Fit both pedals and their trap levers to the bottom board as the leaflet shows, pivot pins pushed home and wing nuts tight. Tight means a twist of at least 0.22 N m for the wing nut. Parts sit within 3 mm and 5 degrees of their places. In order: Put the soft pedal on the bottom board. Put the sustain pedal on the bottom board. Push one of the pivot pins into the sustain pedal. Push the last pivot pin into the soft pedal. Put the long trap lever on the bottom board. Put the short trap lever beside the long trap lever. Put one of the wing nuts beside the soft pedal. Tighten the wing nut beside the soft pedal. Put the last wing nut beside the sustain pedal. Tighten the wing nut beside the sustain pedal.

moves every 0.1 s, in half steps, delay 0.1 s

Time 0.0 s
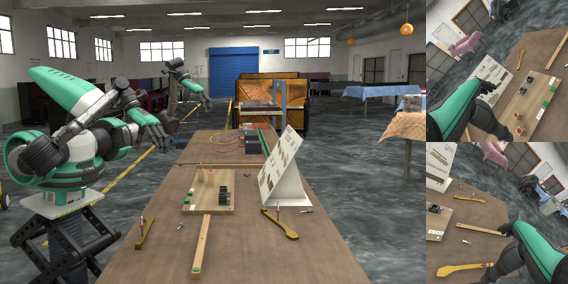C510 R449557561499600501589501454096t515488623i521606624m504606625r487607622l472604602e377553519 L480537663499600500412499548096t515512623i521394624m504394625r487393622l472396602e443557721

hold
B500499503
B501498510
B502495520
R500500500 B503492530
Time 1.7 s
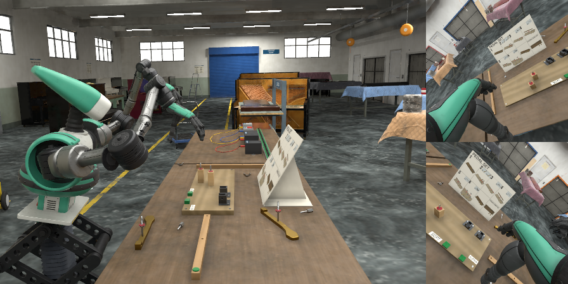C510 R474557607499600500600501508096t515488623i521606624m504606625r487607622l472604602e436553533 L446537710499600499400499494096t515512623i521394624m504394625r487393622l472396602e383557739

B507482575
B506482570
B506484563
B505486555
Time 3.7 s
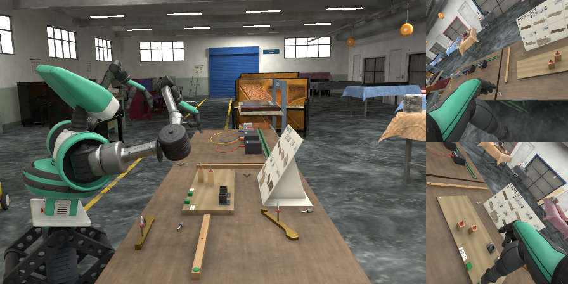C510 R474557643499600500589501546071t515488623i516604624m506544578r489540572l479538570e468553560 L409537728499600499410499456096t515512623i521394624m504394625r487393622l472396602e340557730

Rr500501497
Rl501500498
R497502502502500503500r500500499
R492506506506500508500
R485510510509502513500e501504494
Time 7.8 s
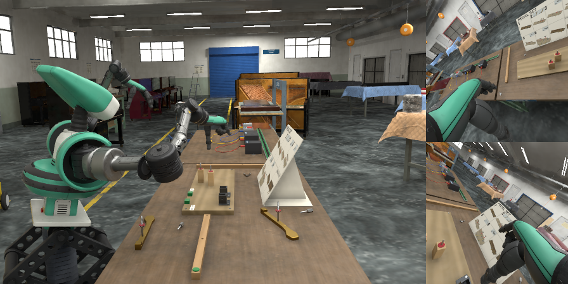C510 R505567635521594526576467557072t515488623i516606624m507544574r490540566l479539560e462562529 L409537728499600499410499456096t515512623i521394624m504394625r487393622l472396602e340557731

R481530452482520527500
R482522457483516521500
R485516464485512518500
R488512472488508514500
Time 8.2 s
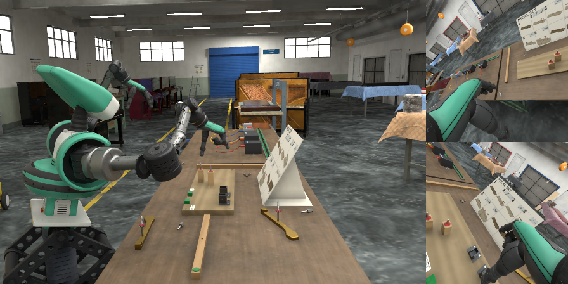C510 R501574624504599512588491546072t515488623i516606624m507544574r490540566l479539560e462561528 L409537728499600499410499456096t515512623i521394624m504394625r487393622l472396602e340557731

R491508480491506509500
R495504489495504506500
hold
R500500500
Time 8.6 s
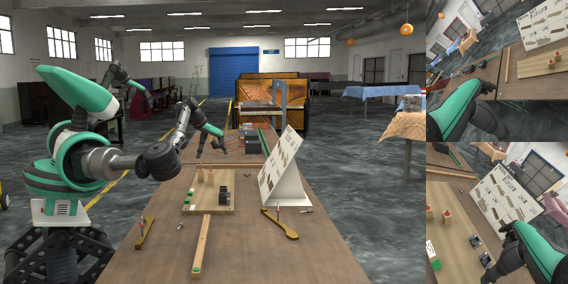C510 R498576619497600506591500542072t515488623i516606624m507544574r490540566l479539560e461561527 L409537728499600499410499456096t515512623i521394624m504394625r487393622l472396602e340557730

hold
hold
R512508486t500505501i500496501
R527518472503502500500t500510501i500490501
R542526456t500511501i500489501
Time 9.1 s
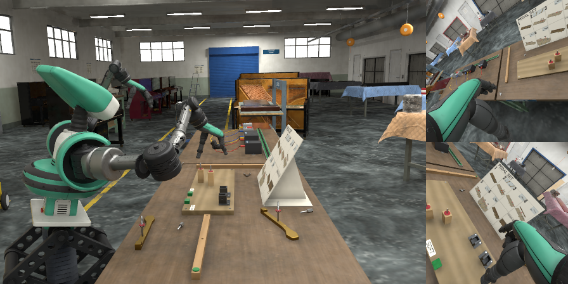C510 R499577618496600506591501542070t515489623i516604624m507544574r490540566l479539560e461561527 L409537728499600499410499456096t515512623i521394624m504394625r487393622l472396602e340557731

R556532444504502502500t500511500i499487497
R571544431504504502500t500511495i499487489
R582550421506504501500t500512488i501486483e471516455
R585552416506504501500t500512483i501489486e473512461
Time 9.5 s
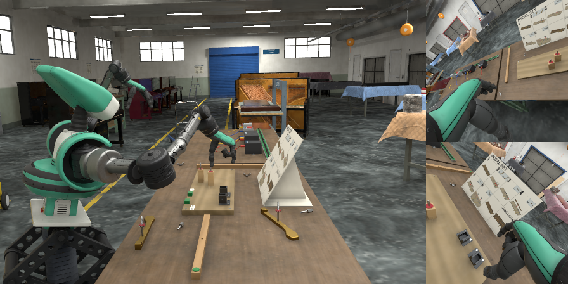C510 R510584607495600508592501540046t515504624i515586622m507544574r490540566l479539560e457565519 L409537728499600499410499456096t515512623i521394624m504394625r487393622l472396602e340557731

R584550414506504501500t501509487i502490493e475512468
R583550413507504503500t501511492i501494498
R582550411506506501500t501509497i501495499
R580556412506506501500t500502499i500496499
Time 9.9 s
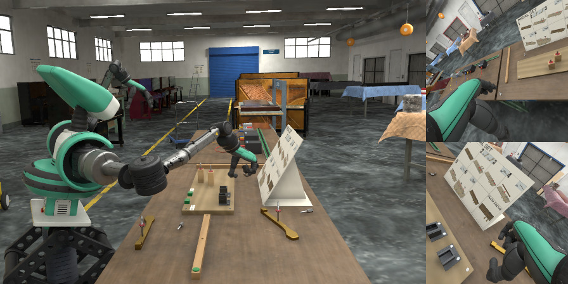C510 R528594590494599513592501538026t516518607i517573608m507544574r490540566l479539560e452567513 L409537728499600499410499456096t515512623i521394624m504394625r487393622l472396602e340557730

R579558418506504501500t500504499i501492498m500500497r500500498l500500498
R577558425506504501500t500501500i500499500m499500500r501500500l500500499
R570556432504504499500i500501501r500500501
R555556447504504499500m500500502r500500501l500500501
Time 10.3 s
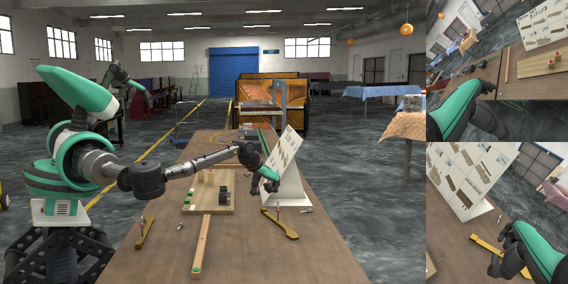C510 R545606572492598517594501535016t517524606i518567606m506544573r490540565l479539559e453571513 L409537728499600499410499456096t515512623i521394624m504394625r487393622l472396602e340557730

R540554460
R526546477502502499500
R514534488502502499500
R505518497
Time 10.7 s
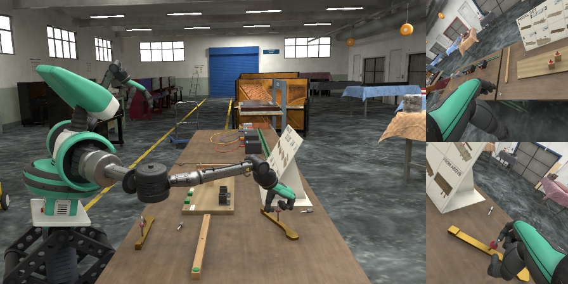C510 R554618563492598519594501533018t517524606i517569608m506544575r490540566l479539560e455574517 L409537728499600499410499456096t515512623i521394624m504394625r487393622l472396602e340557730

R500506497
R500498500500500500500
hold
hold
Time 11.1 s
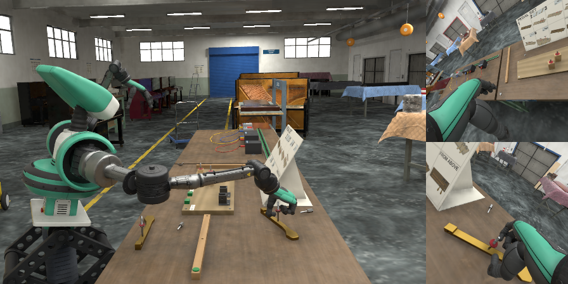C510 R555620563493598520594500533018t517523606i517569608m506544575r490540566l479539560e455575517 L409537728499600499410499456096t515512623i521394624m504394625r487393622l472396602e340557730

hold
hold
hold
R498498501
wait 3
R500506497
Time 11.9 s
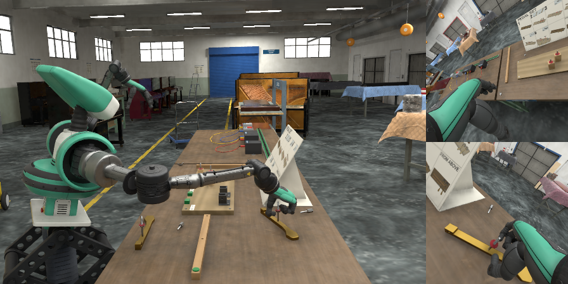C510 R555620563493598520594501533018t517523606i517569608m506544575r490540566l479539560e455575517 L409537728499600499410499456096t515512623i521394624m504394625r487393622l472396602e340557730

R504516495e501498502
R503526493
R501530494
R499530496
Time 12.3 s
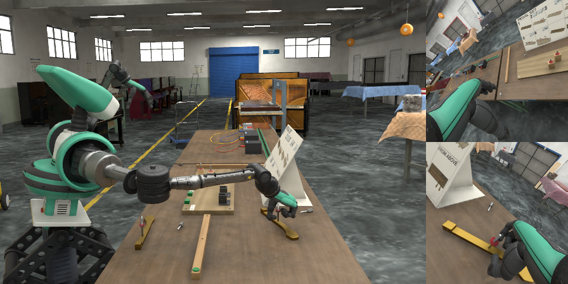C510 R555623562493598520594501533018t517523606i517569608m506544575r490540566l479539560e455575517 L409537728499600499410499456096t515512623i521394624m504394625r487393622l472396602e340557731

R499526498
R500518500
R500514500
hold
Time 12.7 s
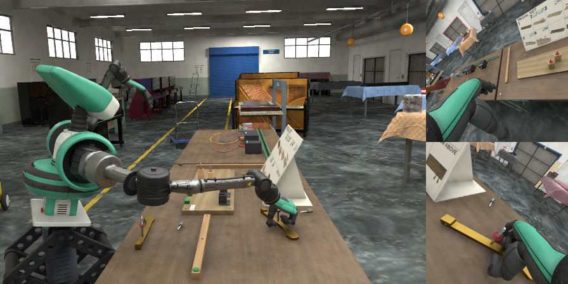C510 R555628562492598520594501533018t517523606i517569608m506544575r490540566l479539560e455577517 L409537728499600499410499456096t515512623i521394624m504394625r487393622l472396602e340557731

hold
hold
R500500503t501505500i501495500
hold
R500502503i500495500
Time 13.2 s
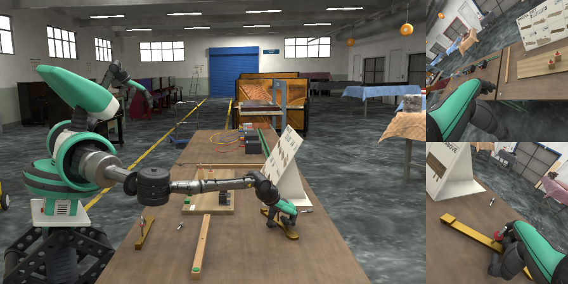C510 R555629562493598520594501533015t517526606i518567608m506544575r490540566l479539560e455577518 L409537728499600499410499456096t515512623i521394624m504394625r487393622l472396602e340557731

Rt500502500i500495500
Rt500502500i500495500
Rt500502500i501495500
Rt500503500i501495500
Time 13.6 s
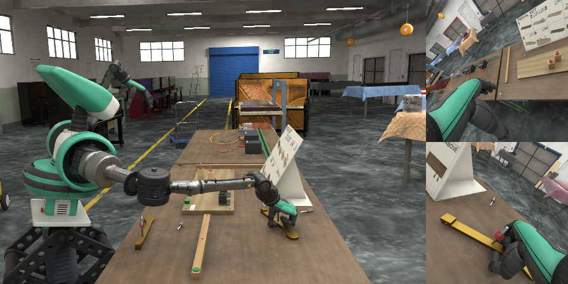C510 R555630562492598520594501533009t517529606i518562608m506544575r490540566l479539560e455577518 L409537728499600499410499456096t515512623i521394624m504394625r487393622l472396602e340557731

Rt500504500i500500499
Rt501505498i501494497m500500498r500500499l500500499
Rt501512494i502488493m500500497r500500497l501500497
Rt502517490i504482489
R500498500m500500497r500500497l501501497
R500490500t502518490i504481489m500500497r500500497l501501497
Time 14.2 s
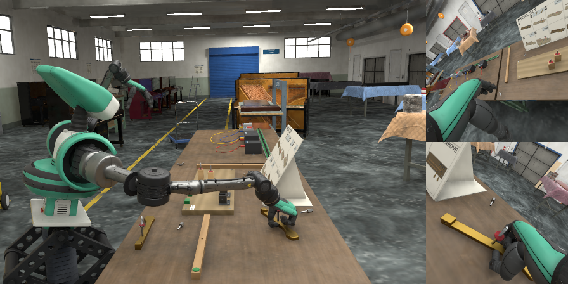C510 R555630562493598520594501533006t518531606i518560608m506544572r490540564l479539557e455577518 L409537728499600499410499456096t515512623i521394624m504394625r487393622l472396602e340557731

R502482499m500500497r500500497
R502468499i504481488m500500497r500500497l500500498
R500454500500502500500m500500497r500500497l500500498
R497442502500506500500
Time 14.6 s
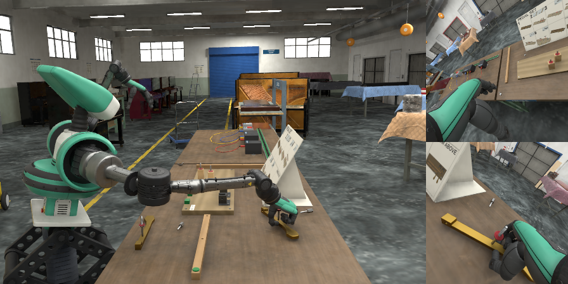C510 R556627562492598520594501533005t518531607i518560609m506544569r490540561l479540554e456577518 L409537728499600499410499456096t515512623i521394624m504394625r487393622l472396602e340557730

R493440505500510500500m500500497r500501497l500501498
R486444515500516500500
R479452527500522500500m500500497
R471460542500528500500
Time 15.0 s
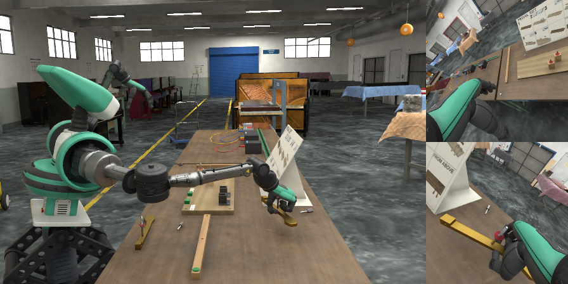C510 R555617563494598520596501526005t518532607i518560609m506544565r490541557l479541552e455574516 L409537728499600499410499456096t515512623i521394624m504394625r487393622l472396602e340557730

R464464550500534500500m500501498r499501499l500501499
R459470560500538500500
R457474564500540500500e509486509
R455478568501542502500r500502499
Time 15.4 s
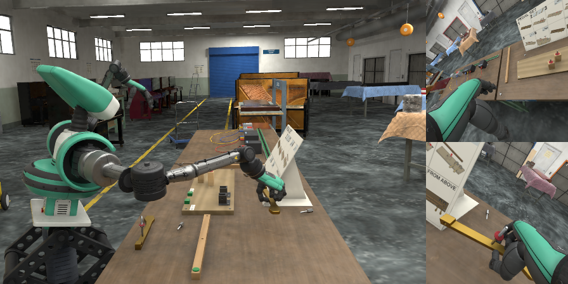C510 R548610573499598521600500503006t518532607i518560609m506545563r490541556l478542551e453572513 L409537728499600499410499456096t515512623i521394624m504394625r487393622l472396602e340557730

R454480566501544502500
R455482561500544500500
R458482556498540501500
R464484547498534501500
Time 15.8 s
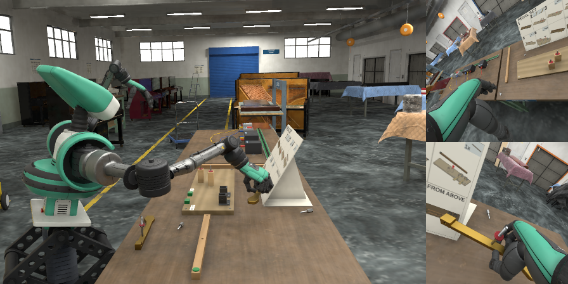C510 R539607586506598521596500472006t518532607i518560609m506545563r490543556l478542551e456570518 L409537728499600499410499456096t515512623i521394624m504394625r487393622l472396602e340557731

R471486539500528503500
R479488529501522502500
R485488520500514500500
R491492509500506500500
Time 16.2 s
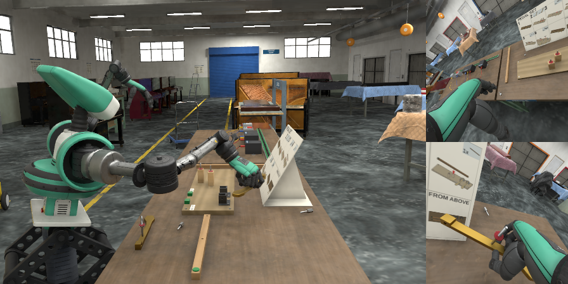C510 R534605594509598519589501454006t518532607i518560609m506545563r490543556l478542551e461570525 L409537728499600499410499456096t515512623i521394624m504394625r487393622l472396602e340557730

hold
R497496500
hold
hold
hold
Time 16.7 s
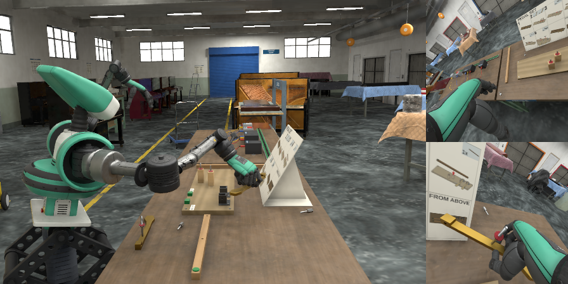C510 R533604596510598519587501450006t518532607i518560609m506545563r490543556l478542551e461570526 L409537728499600499410499456096t515512623i521394624m504394625r487393622l472396602e340557730

hold
R497494500
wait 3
B500502499
B500507496
B499514490
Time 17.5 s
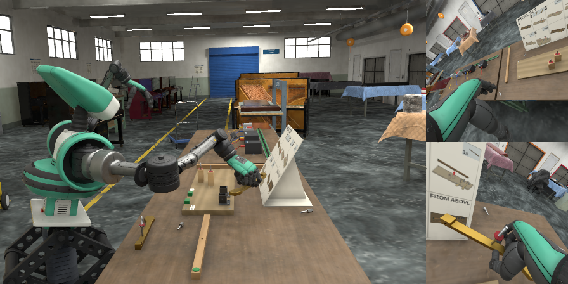C510 R532604596510598519587501450006t518532607i518560609m506545563r490543556l478542551e461570527 L409537728499600499410499456096t515512623i521394624m504394625r487393622l472396602e340557731

B499522484
B499530478
B499537474
B499543469
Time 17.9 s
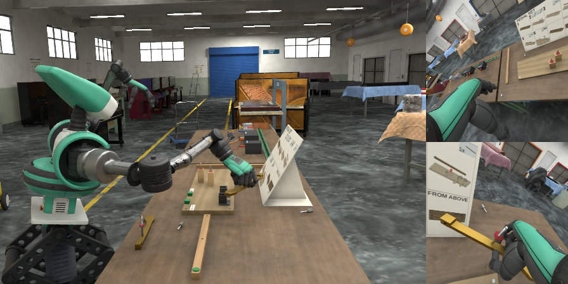C510 R528604595511598519585501447006t518532607i518560609m506545563r490543556l478542551e454570530 L410537732499600499409499460096t515512623i521394624m504394625r487393622l472396602e342557739

B499548465
B499553461
B499558458
B500561456
